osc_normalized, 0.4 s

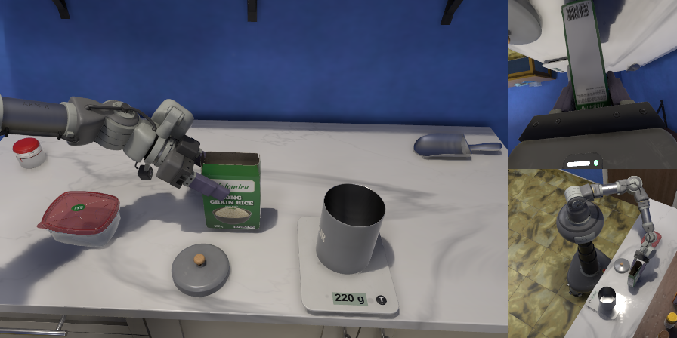R 484 255 125, 58 -58 -57, 71 71 0, 52. Camera 154 -195 628, 52 56 -65, 74 -68 0

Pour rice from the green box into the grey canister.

[0.002, 0.001, 0.215, 0.000, 0.000, 0.000, -0.04]
